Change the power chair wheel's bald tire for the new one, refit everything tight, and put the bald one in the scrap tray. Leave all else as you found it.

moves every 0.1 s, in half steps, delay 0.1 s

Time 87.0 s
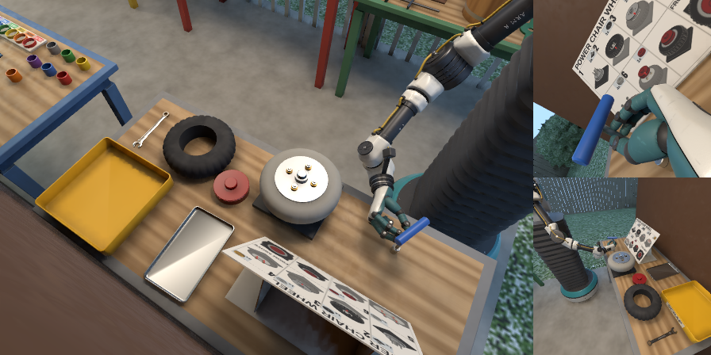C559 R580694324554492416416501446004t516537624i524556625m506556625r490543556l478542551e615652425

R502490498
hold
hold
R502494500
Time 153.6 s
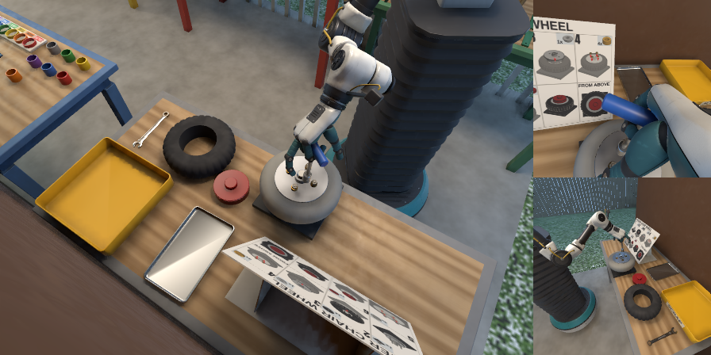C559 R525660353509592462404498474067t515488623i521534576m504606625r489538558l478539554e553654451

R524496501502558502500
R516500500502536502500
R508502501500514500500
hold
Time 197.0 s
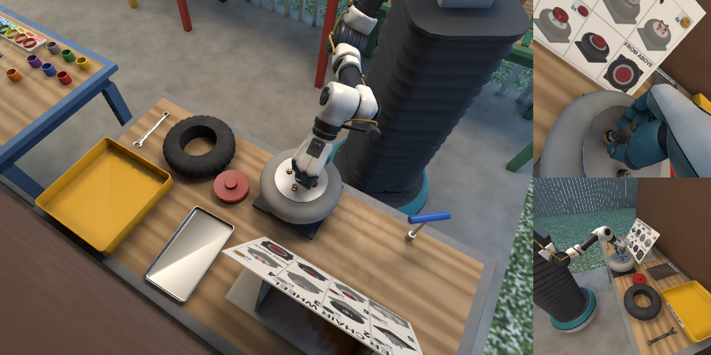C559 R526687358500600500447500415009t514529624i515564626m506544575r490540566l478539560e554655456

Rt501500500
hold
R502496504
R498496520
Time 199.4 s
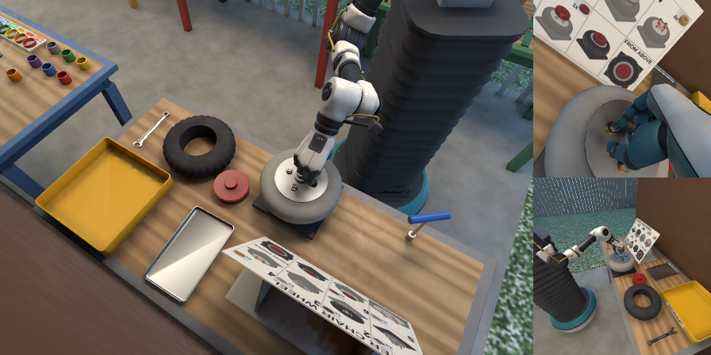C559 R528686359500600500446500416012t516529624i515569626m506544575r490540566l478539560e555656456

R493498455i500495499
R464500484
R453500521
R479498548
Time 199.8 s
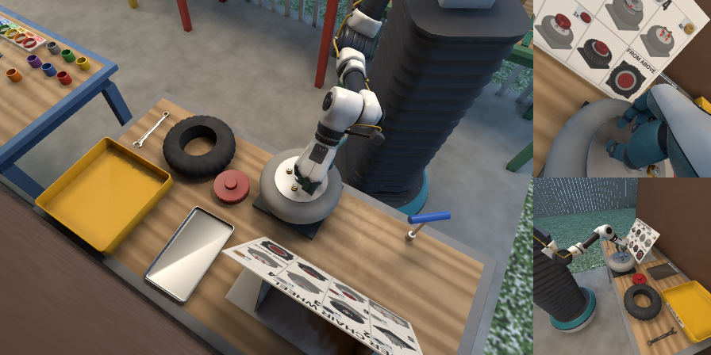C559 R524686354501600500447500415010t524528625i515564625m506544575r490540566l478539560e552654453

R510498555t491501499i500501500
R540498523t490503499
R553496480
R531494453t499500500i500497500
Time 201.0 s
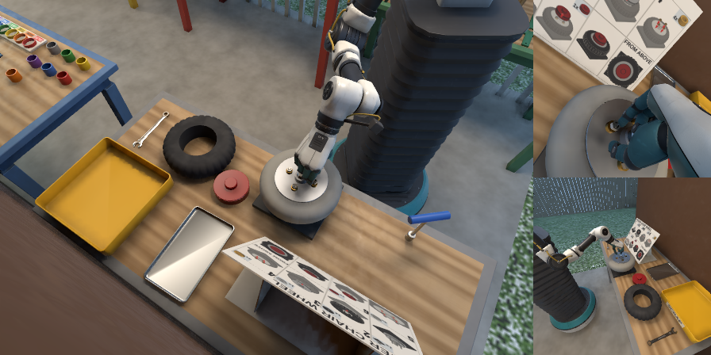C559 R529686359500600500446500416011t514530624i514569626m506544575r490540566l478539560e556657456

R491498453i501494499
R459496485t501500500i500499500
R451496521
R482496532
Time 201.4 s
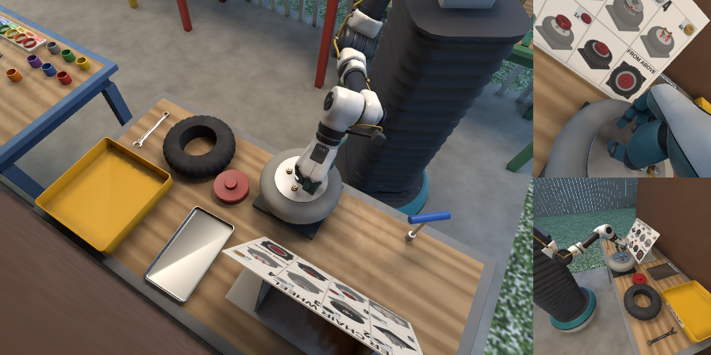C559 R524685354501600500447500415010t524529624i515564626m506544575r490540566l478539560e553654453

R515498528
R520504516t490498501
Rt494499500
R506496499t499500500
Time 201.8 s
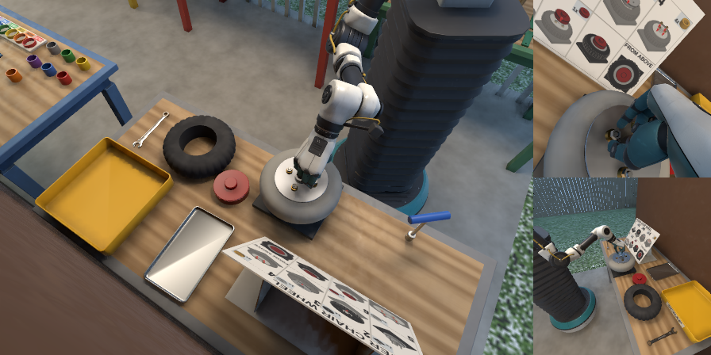C559 R526686358500600500447500415010t514529625i515564626m506544575r490540566l478539560e553655456

hold
hold
Rt501500500
R499496512
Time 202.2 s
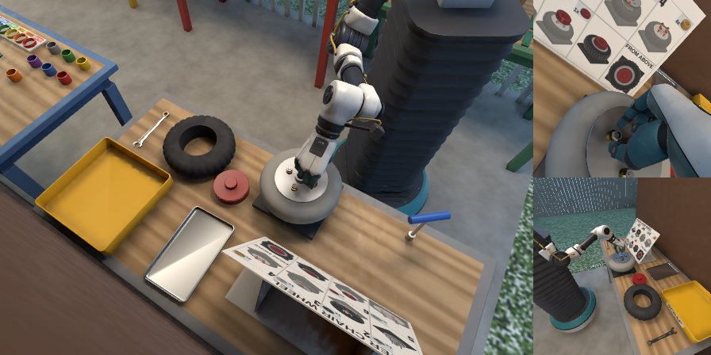C559 R526686358500600500447500415009t515529624i515564626m506544575r490540566l478539560e553655455

R493496529
R507496525
R537496496
R538498466
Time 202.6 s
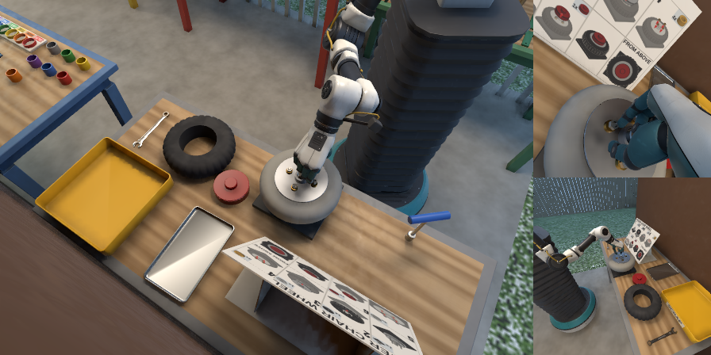C559 R527685361500600500446500416013t515529624i514571627m506544575r490540566l478539560e553656459

R512500447i501492498
R474500463
R449498502i500499500
R460498538
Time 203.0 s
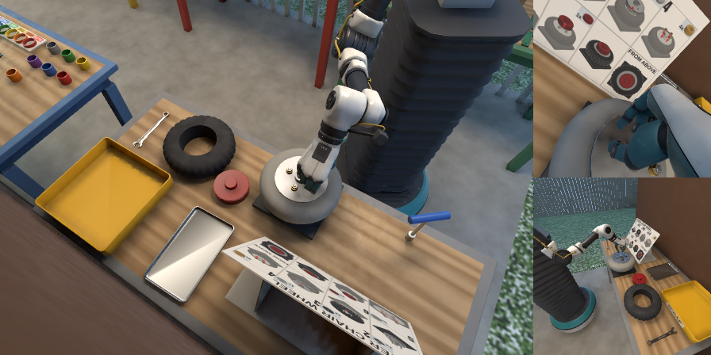C559 R525686354501600500447501415010t521528625i515563625m506544575r490540566l478539560e553654452

R492498557
R525502543t491504500
R555498498t497502500
R541494474
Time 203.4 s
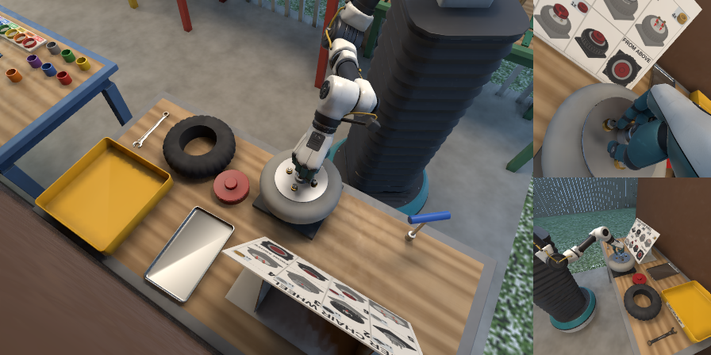C559 R527686361499600500446500416012t515529625i514569627m506544575r490540566l478539560e553656459

R505494474
R477496489i501493499
R480496498i500498499
Rt501500500
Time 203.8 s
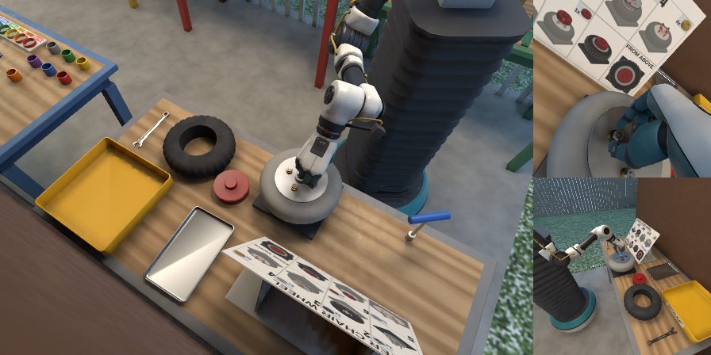C559 R526686357500600500447500415008t514530625i515563626m506544575r490540566l478539560e553655456

R500496502i500501500
hold
R504498498t500506500i500496501
R502502498
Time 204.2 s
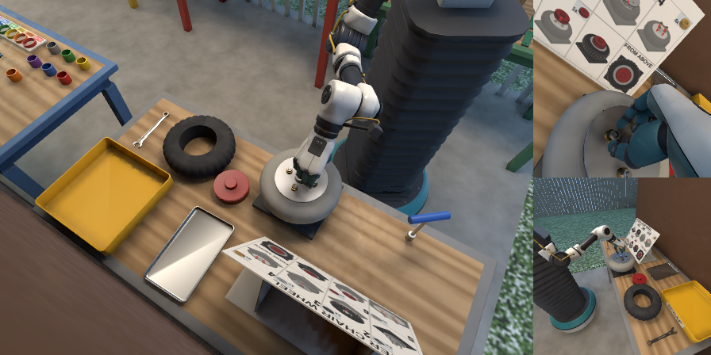C559 R526686358500600500447500415008t515531625i515563626m506544575r490540566l478539560e553655456

R500502498t500506500i501494500
Rt500501499i501492499
Rt500501499
Rt500504499i500498499
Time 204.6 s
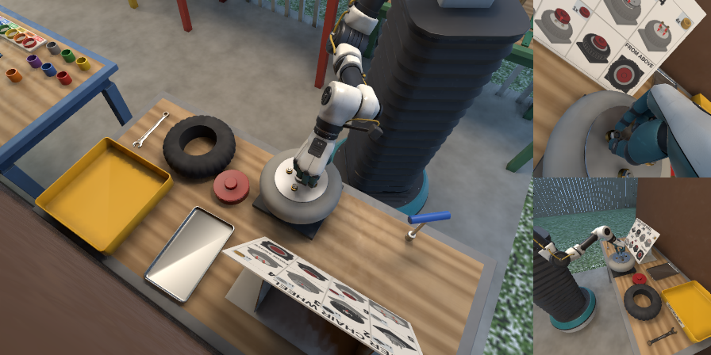C559 R525686357500600500447500415003t515532625i516557626m506544575r490540566l478539560e553655455

Rt501511498i501494498m500500498r500500499l501501499
Rt502516496i502490496m500500497r500500497l501500497
Rt502517495i502487496
R502496500500496500500i502487495m500500497r500500497l501500497
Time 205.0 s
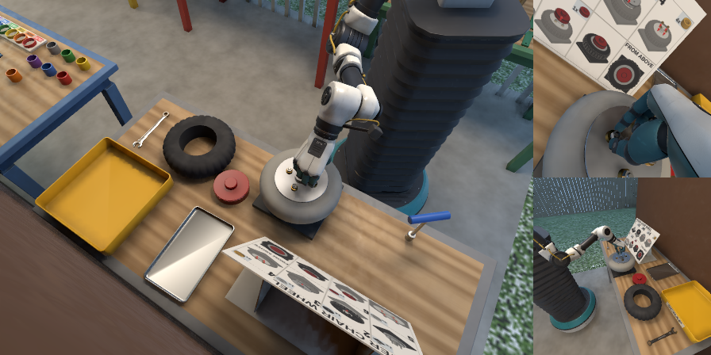C559 R525686357500600500447500415001t515534625i516557626m506544572r490540563l479539557e553655455

R502496500500492500500m500500497r500500497l501500497
R502496500500486500500m500500497
R502496500500480502500m500500497r500500497l500500498
R502496500500474502500m500500497r499500497l500500498
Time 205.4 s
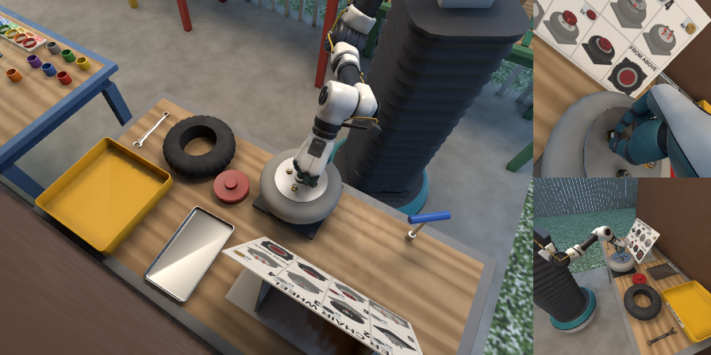C559 R525686357500600500455500410001t515534625i516557625m506544569r491540560l479539554e551654457

R504496500500468500500
R504494500500464498500m500500497r500501498l500501498
R502494500498462500500
R502494500498468500500
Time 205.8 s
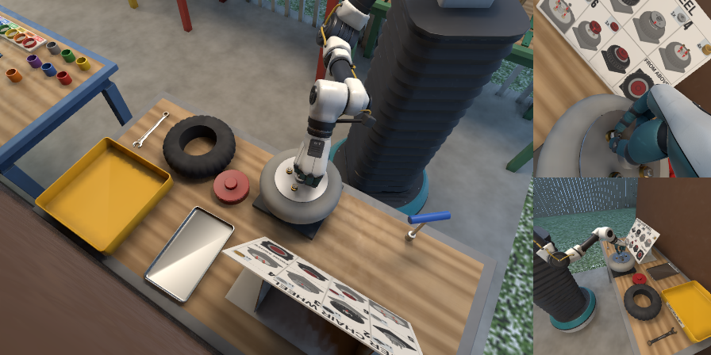C559 R526686357499600500483500401001t515534625i516557626m507544565r491541558l479540552e544651459

R502494500500478500500m500500497r499501499l500501499
R502492500500484500500
R502492500500486500500
R504490500500486500500m500501499r500501499l500501499
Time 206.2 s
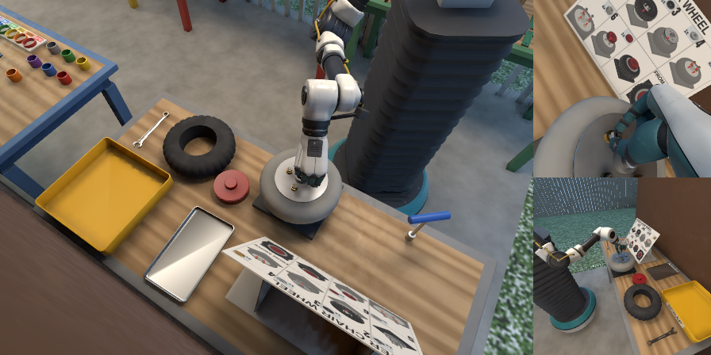C559 R526685357500600500495500400001t515534625i516557626m507544563r490541557l478541551e540649460

R504484500500486500500
R504484500500490500500
hold
hold
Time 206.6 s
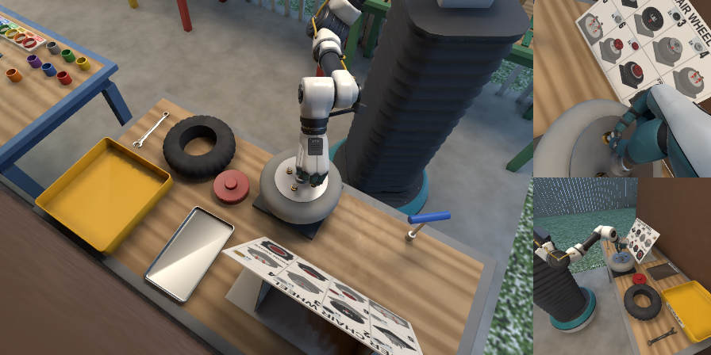C559 R526683357500600500501500400001t515534625i516557626m507545562r490542556l478542551e538647459

hold
R516498522500484500500
R530500542500470500500
R530510542500470500500
R523522531500478498500
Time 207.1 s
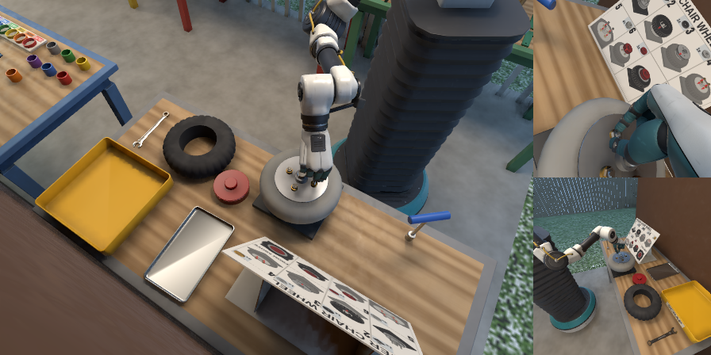C559 R530684363499600500515500401001t515534625i516557626m507545562r490542556l478542551e534645466

R512522515
R506514503500496500500
R504506498
hold
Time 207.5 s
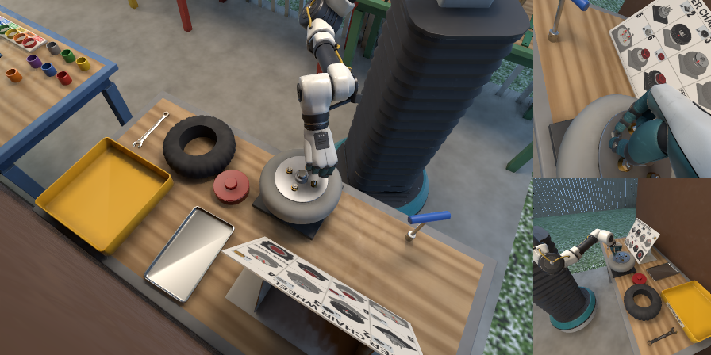C559 R532688365500600500522500403001t515534625i516557626m507545562r490542556l478542551e534645468

hold
hold
Rt501508498i501493498
R502498500t500499500i500499500
Rt500498500i500502500
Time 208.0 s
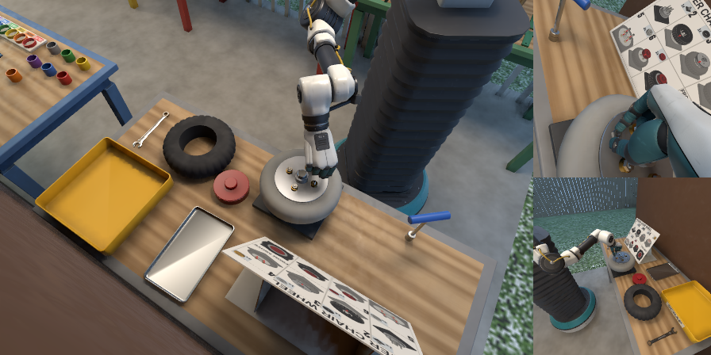C559 R532688365500600500522500403002t515534625i516558626m507545562r490542556l478542551e534645468

Rt500496500i500504500
Rt500495499i499507499m500500502r500499502l500499501
Rt500495499i499507499m500497504r500497503l501498505
Rm500500505r500499506l500499504
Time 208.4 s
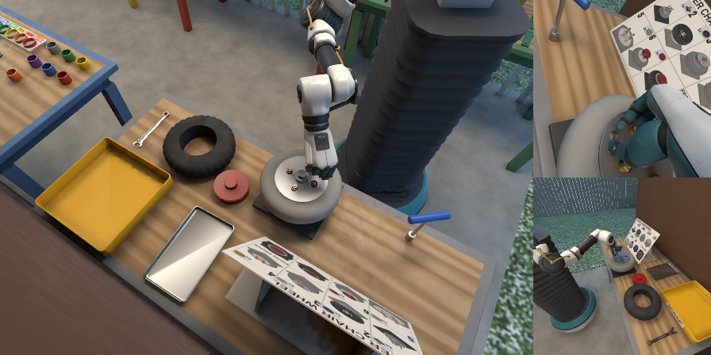C559 R532688365500600500522500403010t515529624i515563625m507544564r490541558l478541552e534645468

Rt501500500i499501500m500498505r500499504l501498504
Rt500501500i500499500m499500507r500500503l500499504
Rt500502500r500500502l501499504
Ri500499500m500501504r500500502
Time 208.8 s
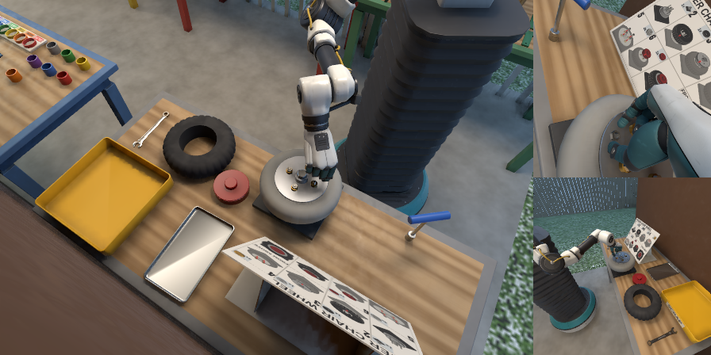C559 R532688365500600500522500403010t515529624i515565625m506543572r490540563l479539558e535645468

R500496500r500500502
Rm500501502r500500502l500500501
R502496500r500500502
hold
hold
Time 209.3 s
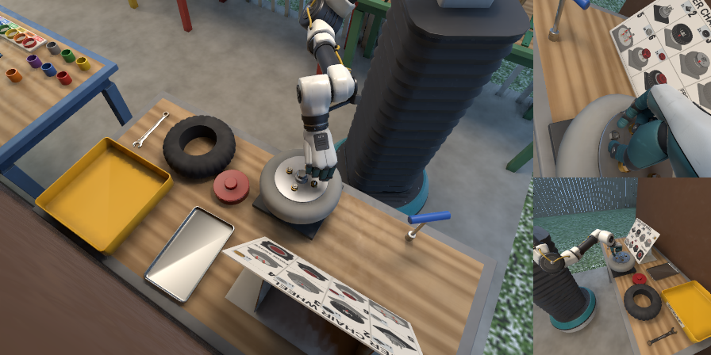C559 R531688365500600500522500403010t515529624i515565625m506544574r490540565l479539559e534645468

R502474500
R500452500500498500500
R491456505500480500500
R485474512500458500500
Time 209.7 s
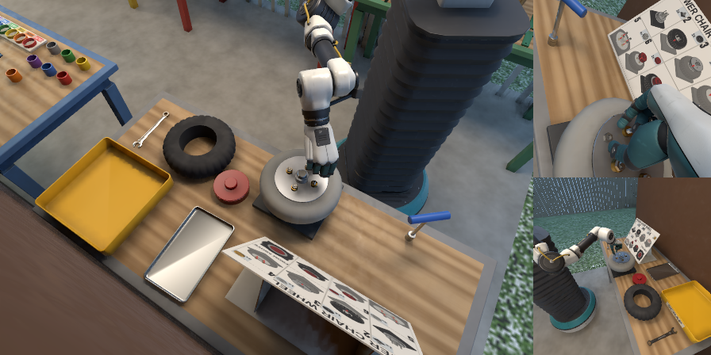C559 R531682366500600500528500404010t515529624i515565625m506544574r490540566l479539559e529640468

R478490516500448500500
R476498517500446500500
R476502517500446500500
R478502516500448500500
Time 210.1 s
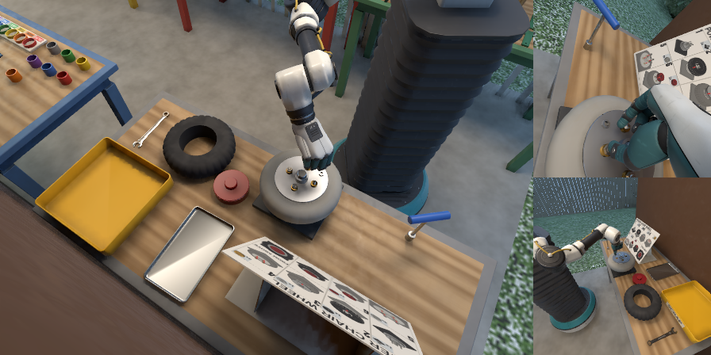C559 R525681370499600500563500422010t515529624i515565625m506544574r490540566l479539559e522632465

R489500511500468498500
R498496504
R500496502502498500500
hold
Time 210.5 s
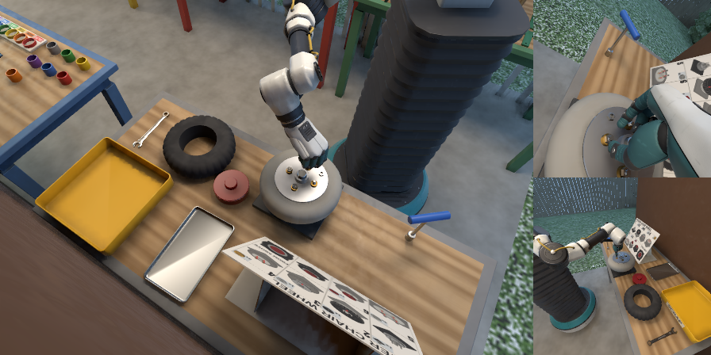C559 R523682371500600500574500433010t515529624i515565625m506544574r490540566l479539559e522631462

hold
R502508500
R502518502
R502522502
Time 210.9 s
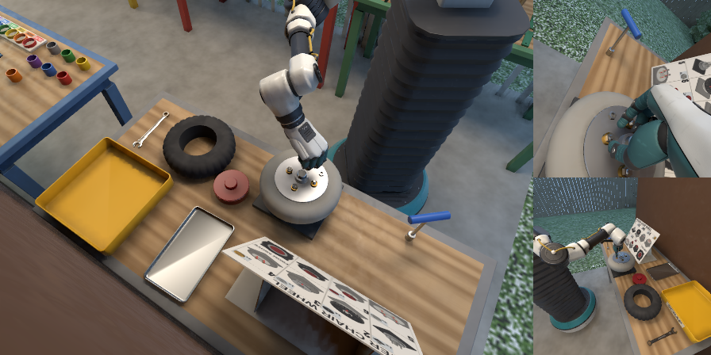C559 R523684371500600500574500433010t515529624i515565625m506544574r490540566l479539559e523632462

R498520500
R480512496
R468506498
R494504519
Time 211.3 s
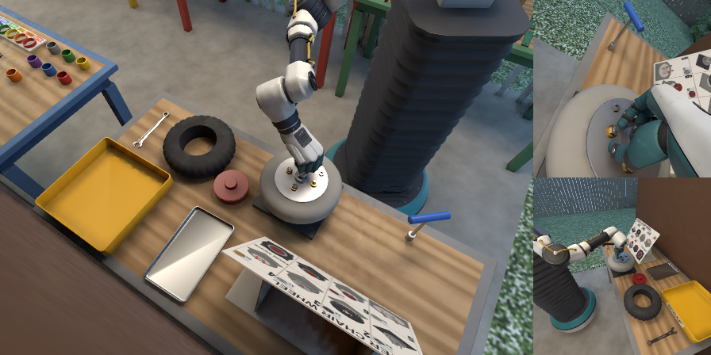C559 R519687370501600500574500433010t515529624i515565625m506544574r490540566l479539559e524633460

R530502536
R550500518
R546498487i501493499
R513494457i500497500
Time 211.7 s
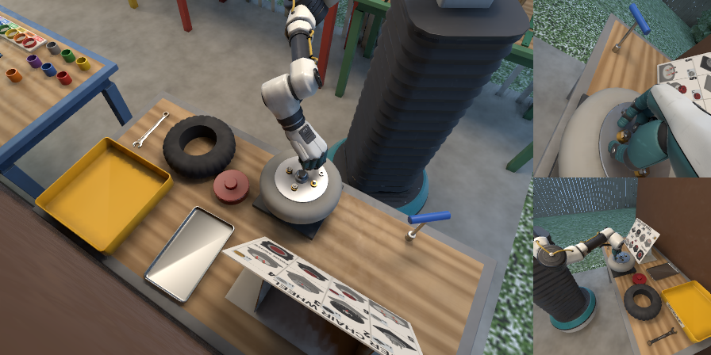C559 R527688371500600500574500433010t515529624i515564625m506544574r490540566l479539559e525635464

R475498453i500499500
R456498483t497501500
R458496519498500502500t492505500
R491494543t497503500
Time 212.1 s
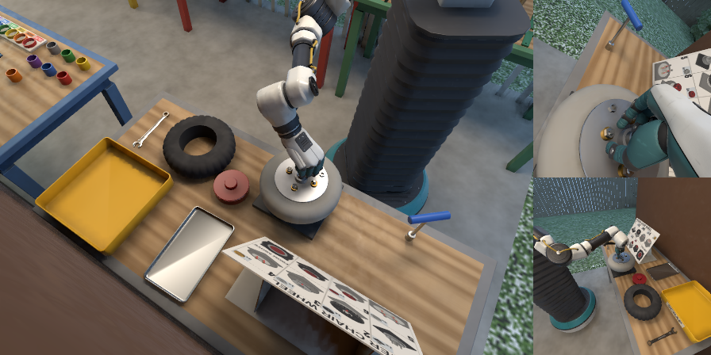C559 R519688369500600500574500432010t516529624i515564625m506544574r490540566l479539559e525634459

R527492547t499501500
R552494518
R552496486i501493499
R513498457
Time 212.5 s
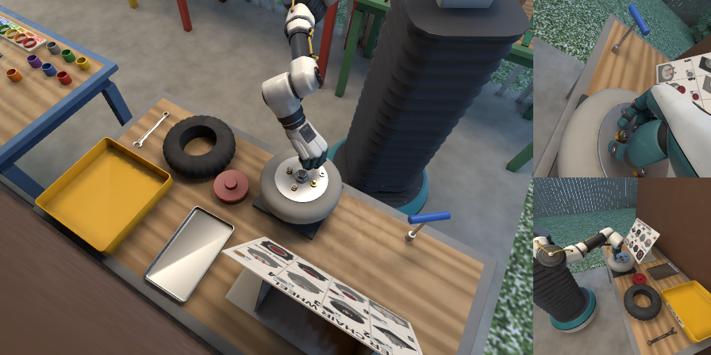C559 R527687372500600500574500432009t515530625i515565625m506544574r490540566l479539559e524634464

R471502455
R454500483
R462498520t495506499
R495496548t499502499
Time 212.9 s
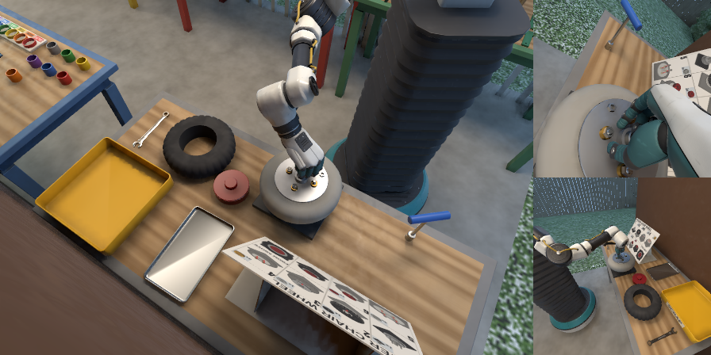C559 R519688369500600500574500432010t515529625i515564625m506544574r490540566l479539559e525634459

R533494548
R554496518t501500500
R546498481i501494499
R511496453
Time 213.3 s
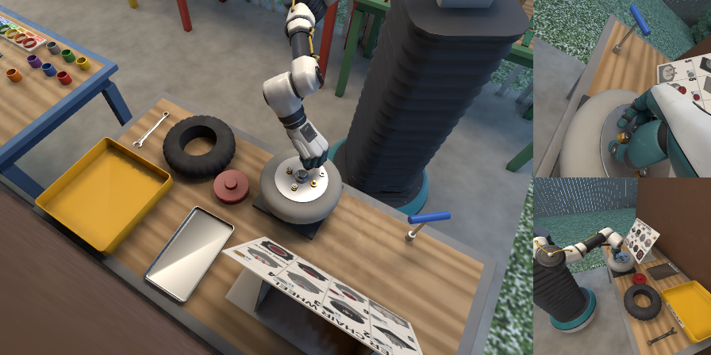C559 R527687371500600500574500433009t515529624i515564625m506544574r490540566l479539559e525635464

R473496453
R453496485i500501500
R450496519t492502500
R485496545t494504499
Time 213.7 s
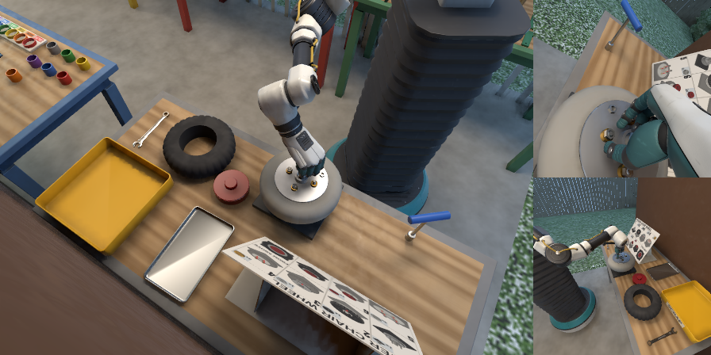C559 R519687370500600500574500432011t517528625i515565625m506544574r490540566l479539559e525634459

R525494547t498501500
R550494518i500498500
R548496485i501491499
R515496457
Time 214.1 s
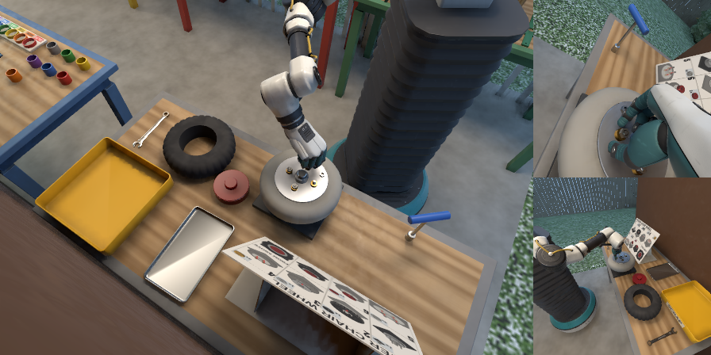C559 R526687371500600500574500432010t515529625i515565626m506544574r490540566l479539559e524634464

R475498455i500499500
R457498485
R462496520t497505499
R495496548t500502499
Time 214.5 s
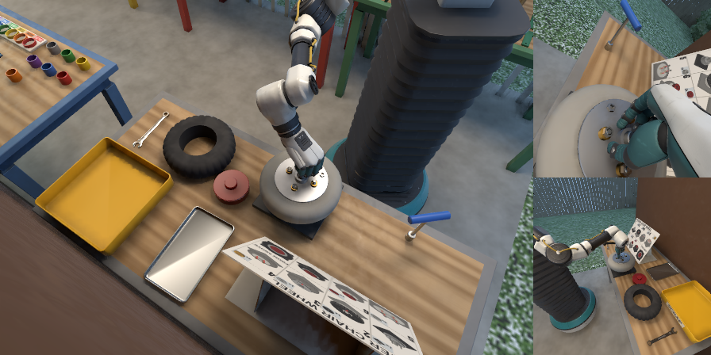C559 R519687369500600500574500432010t515529625i515565626m506544574r490540566l479539559e525634459

R533492550
R554494520
R548496483t500499500i501492498
R511494453i500498499
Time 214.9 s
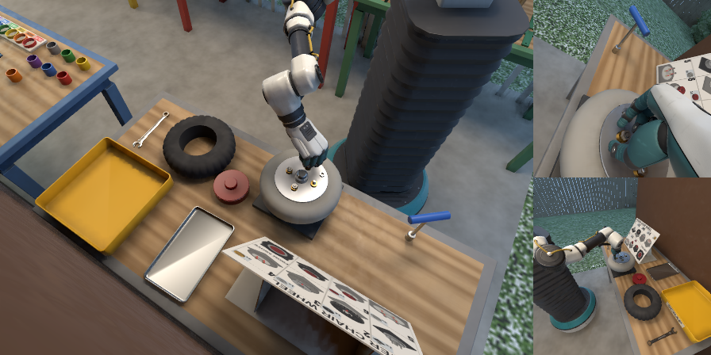C559 R527686373500600500574500432009t515530624i515565626m506544574r490540566l479539559e524634465

R471496451
R454500481
R460504516t494506499
R489502543t499502500
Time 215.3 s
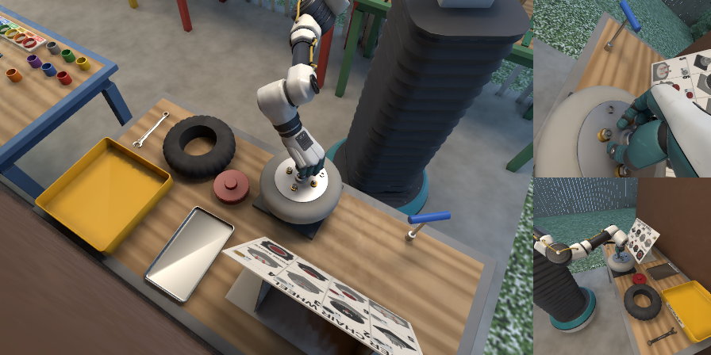C559 R519687370500600500574500432010t515529624i515565625m506544574r490540566l479539559e525634459

R529496545
R550496518
R548500483i501494499
R513498455
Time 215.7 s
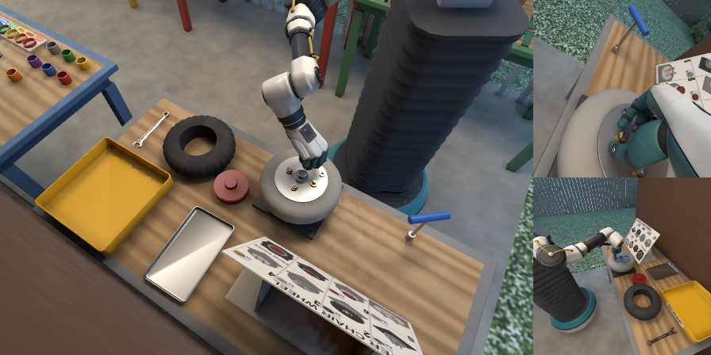C559 R526687372500600500574500432010t515529625i515565625m506544574r490540566l479539559e525635464

R477496451
R458494483
R458494519t492506499
R489498547t496505499
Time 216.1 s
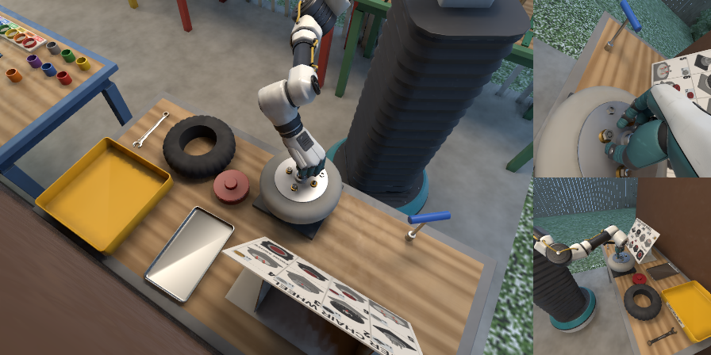C559 R519687370500600500574500432010t516529625i515564625m506544574r490540566l479539559e525634459

R525498551t499501499
R530496519t499500500i500498500
R514494483i501493499
R505494474i500496499
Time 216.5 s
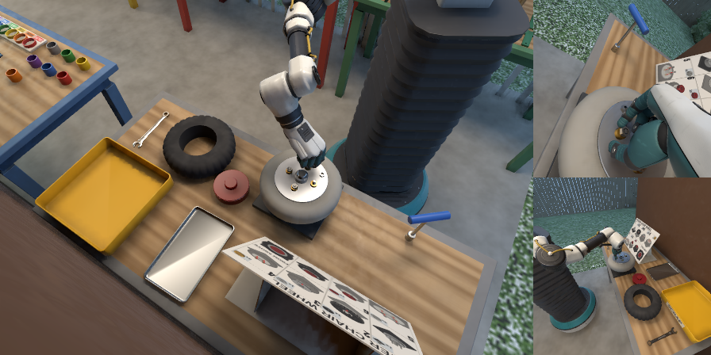C559 R523687373500600500574500432010t514529624i515565626m506544574r490540566l479539559e523633463

Ri500499500
hold
hold
R482498498
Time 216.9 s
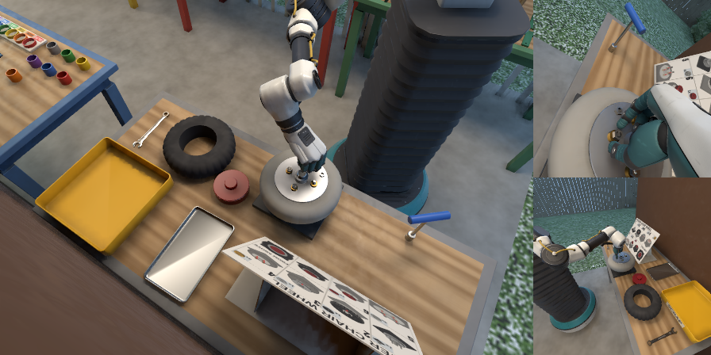C559 R523687371500600500574500432010t514529625i515564626m506544574r490540566l479539559e524634462

R470498501
R494498517
R530498534
R553498516
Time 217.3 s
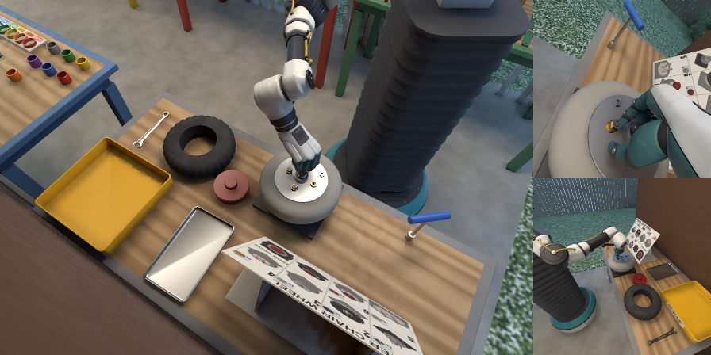C559 R522687373500600500574500432012t514529625i514569626m506544575r490540566l479539559e522631465

R548496483i501494499
R513494457
R473496455i500500499
R454498483
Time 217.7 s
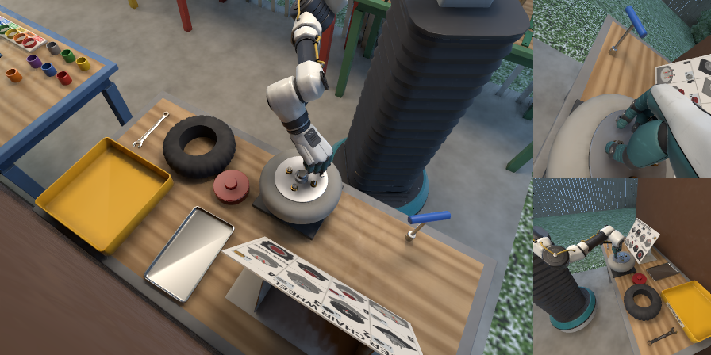C559 R524687368500600500574500432016t521523626i515563625m506544574r490540566l479539559e527637458

R456498517t493508498i500501500
R489498545t499503499
R527494547
R550494518i500499500
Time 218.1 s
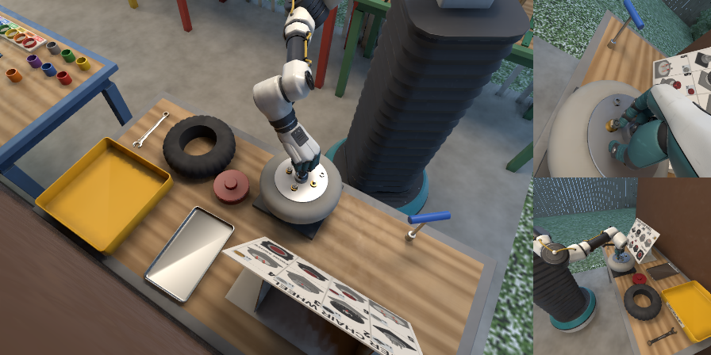C559 R521687373500600500574500432012t515530624i514570626m506544575r490540566l479539559e522631465

R548496483i501493499
R513496457
R475498457i500499500
R457498489
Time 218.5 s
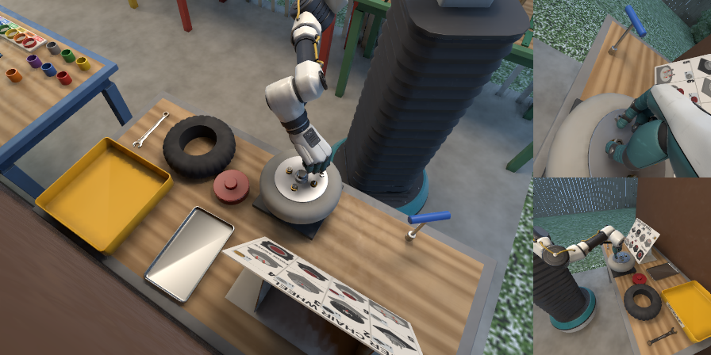C559 R523687368500600500574500432013t517526625i515564625m506544574r490540566l479539559e527636458

R459498522t494507499
R491498547t499502500
R529494547
R552496518
